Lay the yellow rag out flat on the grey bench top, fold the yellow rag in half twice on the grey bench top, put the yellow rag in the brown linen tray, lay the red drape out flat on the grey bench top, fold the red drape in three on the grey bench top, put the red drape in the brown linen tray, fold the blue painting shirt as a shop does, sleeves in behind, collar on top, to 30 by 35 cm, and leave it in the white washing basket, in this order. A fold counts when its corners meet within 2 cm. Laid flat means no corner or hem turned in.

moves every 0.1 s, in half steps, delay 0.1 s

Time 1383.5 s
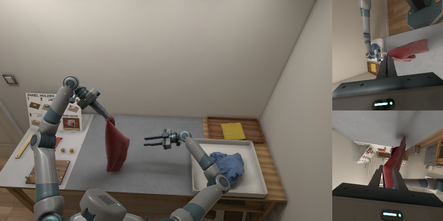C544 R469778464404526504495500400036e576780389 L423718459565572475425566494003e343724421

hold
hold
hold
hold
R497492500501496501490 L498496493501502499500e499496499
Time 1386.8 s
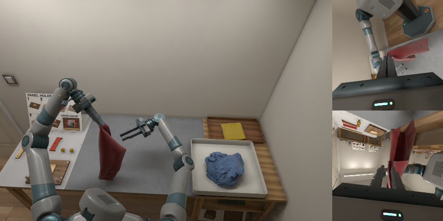C544 R433764460413510452548500412026e529774418 L419714441559571462426567510003e337720417

R504498496 L504498498
hold
hold
hold
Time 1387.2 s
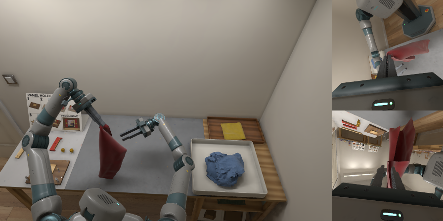C544 R434764460413510452548500412026e530774418 L420714441559571462426567510003e337720417

hold
hold
hold
hold
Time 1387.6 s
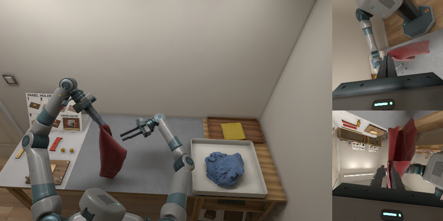C544 R434764460413510452548500412026e530774418 L420714441559571462426567510003e337720417

hold
hold
hold
hold
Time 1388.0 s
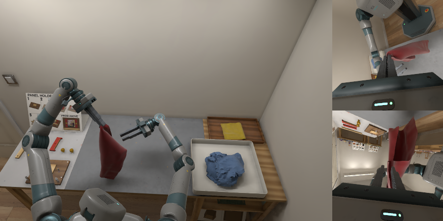C544 R434764460413510452548500412026e530774418 L420714441559571462426567510003e337720417

hold
hold
hold
hold
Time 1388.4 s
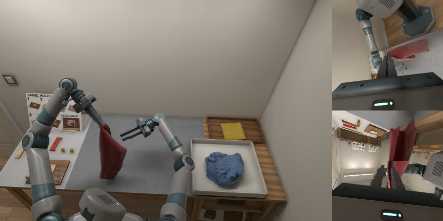C544 R434764460413510452548500412026e530774418 L420714441559571462426567510003e337720417

hold
hold
hold
hold
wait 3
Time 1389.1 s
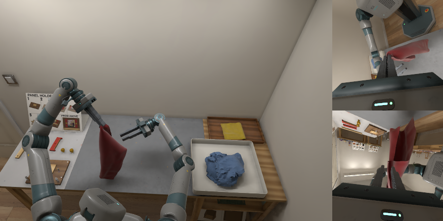C544 R434764460413510452548500412026e530774418 L420714441559571462426567510003e337720417

hold
hold
hold
hold
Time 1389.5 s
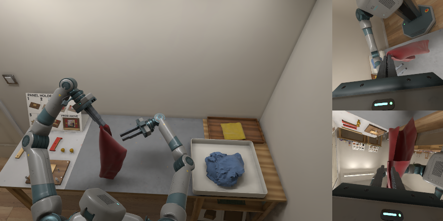C544 R434764460413510452548500412026e530774418 L420714441559571462426567510003e337720417

hold
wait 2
R497498494500502500500
R494498492500504500500
R487498485500506500500
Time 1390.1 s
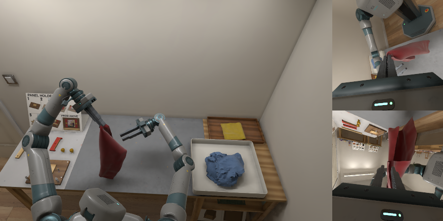C544 R434764460413510452548500412026e530774418 L420714441559571462426567510003e337720417

R482498478500508500500
R476498476500510500500
R472498474500510500500
R468498476500510500500
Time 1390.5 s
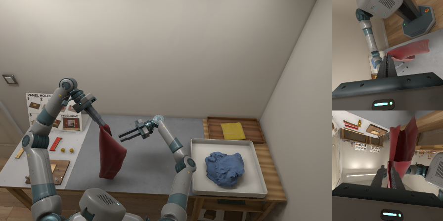C544 R430764457411511456544500410026e534778415 L420714441559571462426567510003e337720417

R466498478500508500500
R465500479500508500500e504510496
R465502479
R465502479500506500500
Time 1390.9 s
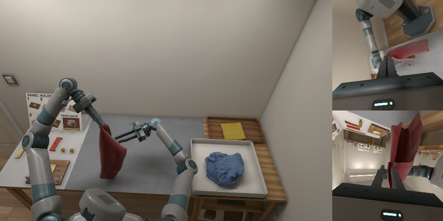C544 R424764454409511461539500408026e535780414 L420714441559571462426567510003e337720417

R465502479
R469502483500504500500
R478500488
R488500492
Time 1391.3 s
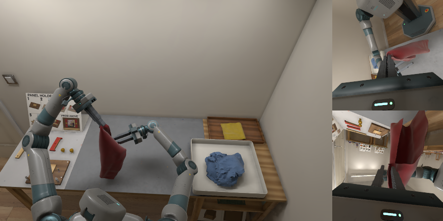C544 R419765451408511463537500407026e534781414 L420714441559571462426567510003e337720417

R496498496
hold
hold
hold
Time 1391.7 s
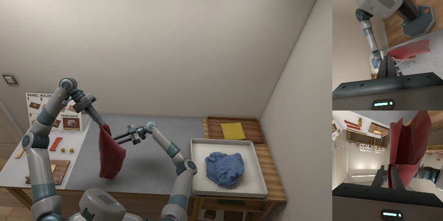C544 R418765451408511463537500407026e534781414 L420714441559571462426567510003e337720417

hold
hold
hold
hold
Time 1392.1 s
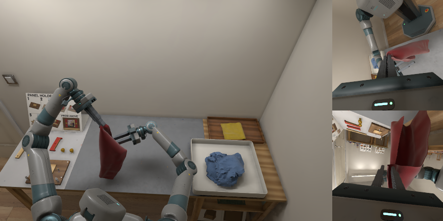C544 R418765451408511463537500407026e534781414 L420714441559571462426567510003e337720417

hold
hold
hold
hold
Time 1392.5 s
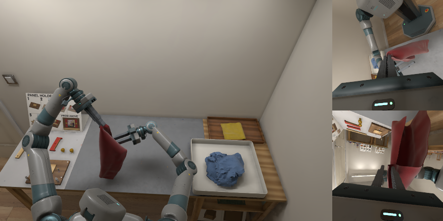C544 R418765451408511463537500407026e534781414 L420714441559571462426567510003e337720417

hold
hold
hold
hold
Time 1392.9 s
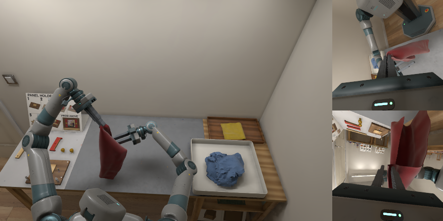C544 R418765451408511463537500407026e534781414 L420714441559571462426567510003e337720417

hold
R500498497500500500474
hold
hold
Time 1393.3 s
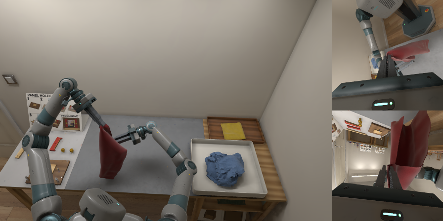C544 R418765451408511463537500407002e534781414 L420714441559571462426567510003e337720417

hold
R503498497
hold
hold
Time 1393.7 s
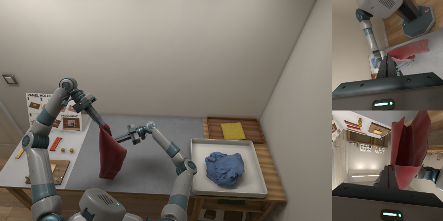C544 R418765451408511463537500407002e534781414 L420714441559571462426567510003e337720417

hold
hold
hold
hold
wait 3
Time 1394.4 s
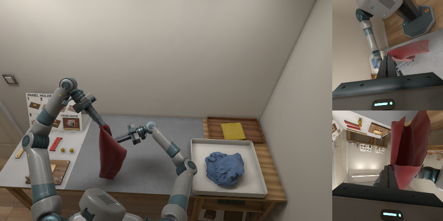C544 R418765451408511463537500407002e534781414 L420714441559571462426567510003e337720417

hold
hold
hold
hold
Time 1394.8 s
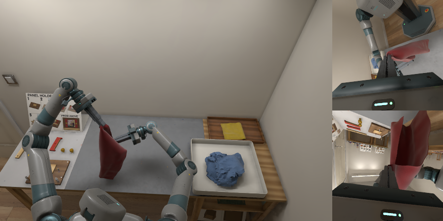C544 R418765451408511463537500407002e534781414 L420714441559571462426567510003e337720417

R511496497503504497500 L500498494501498501500
R527492494504506493500 L498500493503496503500
R548486492505510486500 L495502487506494503500
R562480489508514480500 L495504482507492504500
R572478487509516476500 L493506480509490502500
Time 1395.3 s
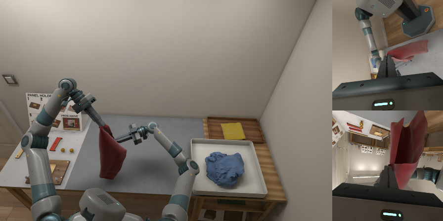C544 R421764451407515466534500406002e538779413 L419714440559572464425566509003e336720416

R574476484509518473500 L495506482509490502500e469498483
R571478484508518470500 L495508485509490502500
R568476481508516470500 L495508487510490504500
R566474478508516470500 L496508486509492505500
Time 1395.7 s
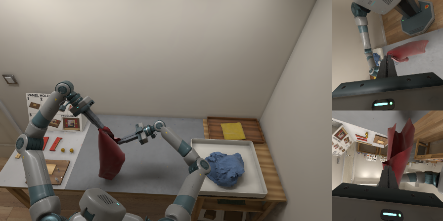C544 R434760448408532478524500403002e556767409 L418716438560575472423564508003e329720413

R563472476507516471500 L495508487509492505500
R561470474508516470500 L496506486510492507500
R560470473507516469500 L498506487510492507500
R555466472507514469500e541412478 L498506487510492507500
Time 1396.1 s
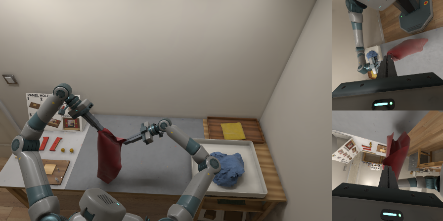C544 R443757445412545486516501401002e564757405 L417717436559578478421561508003e327719411

R552466472504514469500 L498508487510494507500
R552464472504514469500 L499510486510492507500
R554464468503512467500 L501512484510492507500
R555462461500512467500 L503516479507492507500
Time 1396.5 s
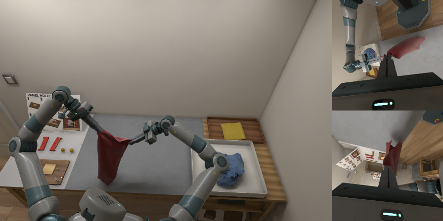C544 R451751441420560495508502400002e570743401 L417719434556581485419558508003e325719409

R555462458498512466500 L506518478506490508500
R553462456497512468500 L510522477506490508500
R552462458496510466500 L514526475505490507500
R553462454497510468500 L517530472506492508500
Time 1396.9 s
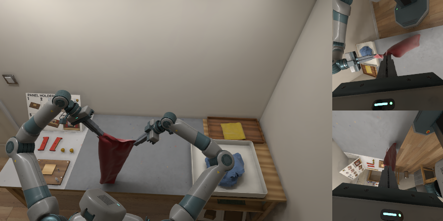C544 R461745434434575500500500400002e573728397 L418722431553584492416554506003e323718407

R556460451500508465500 L520534472507492507500
R554456449504508466500 L523538469510494507500
R553454451508506467500 L523542469512496508500e497498497
R539458460507504474500 L519536474510498507500
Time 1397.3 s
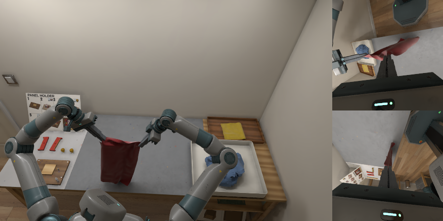C544 R469739428448585502496500400002e573719394 L421727428550586497414550504003e322718407

R527468470506502481500 L515528481509498505500
R513480482
R505490491503500494500
hold
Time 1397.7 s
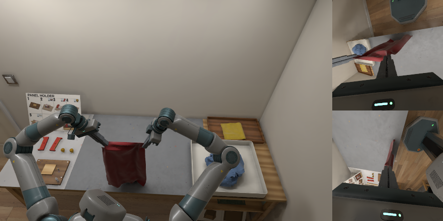C544 R474734422459591507494505400002e573711392 L424733424547588503412547505003e322718406

hold
hold
hold
hold
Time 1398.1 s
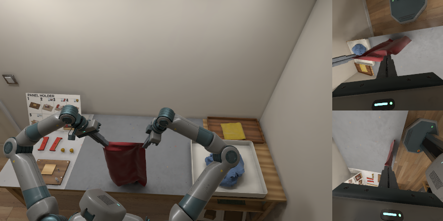C544 R474733422459591507495505400002e572710392 L424733424548588503412547505003e322718406

hold
hold
hold
hold
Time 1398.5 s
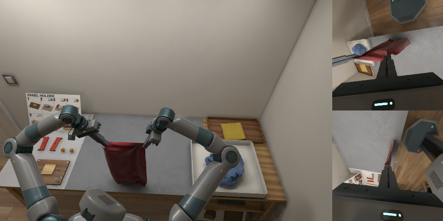C544 R474733422459591507495505400002e572710392 L424733424548588503412547506003e322718406

hold
hold
hold
hold
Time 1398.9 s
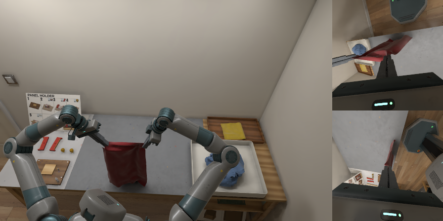C544 R474733422459591507495505400002e572710392 L424733424548588503412547506003e322718406

hold
hold
hold
hold
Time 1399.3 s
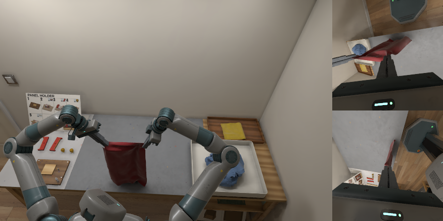C544 R474733422459591507495505400002e572710392 L424733424548588503412547506003e322718406

hold
hold
hold
hold
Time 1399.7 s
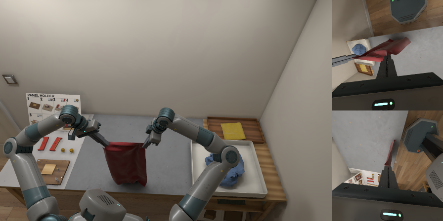C544 R474733422459591507495505400002e572710392 L424733424548588503412547506003e322718406

hold
hold
hold
hold
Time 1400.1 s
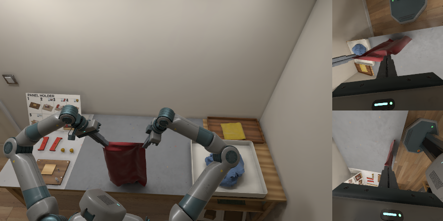C544 R474733422459591507495505400002e572710392 L424733424548588503412547506003e322718406

hold
R500488492501502499500 L498490493502498504500
R499476486503502497500 L498480487502498507500
R499462469505502494500 L499470472505498513500
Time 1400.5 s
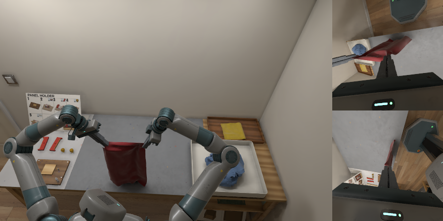C544 R474733422459591507494505400002e572710391 L424733424547588503412547505003e322717406

R498456455507500493500e492458485 L496468456506498514500
R499466442 L497476441508498515500
R500484438506502497500 L496490437508498512500
R501516457507502495500 L497516459508498512500
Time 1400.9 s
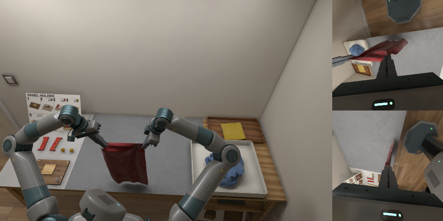C544 R474727415463592510494509401002e572703388 L424728417540591507408540506003e324709405

R501540487508502494500 L498542490509498511500
R501556520507502493500 L500554521506498511500
R501558544504502493500 L501554541503498508500e506522514
R501552555 L501546552502498507500
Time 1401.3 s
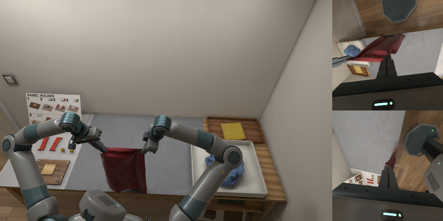C544 R474733413466593515493513401002e572706389 L423734416535593511406534506003e325710406

R502544561501500496500 L501542555
R503538562501500496500e488522522 L502538561502500504500
R503536562501500496500 L500536565502500504500
R502540564501502496500 L500538568502500504500
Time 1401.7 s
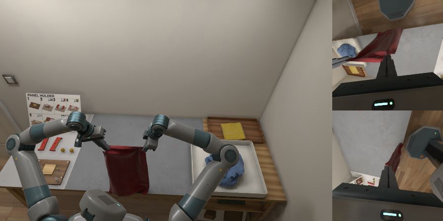C544 R474741424469594514494513401002e570709393 L424741425532594512405531506003e327715409

R502544564501502496500 L500540565502498504500
R502548564501500496500 L499544564502498504500
R500550562501500496500 L499546561502498504500
R501552558501500496500 L500548559502500504500
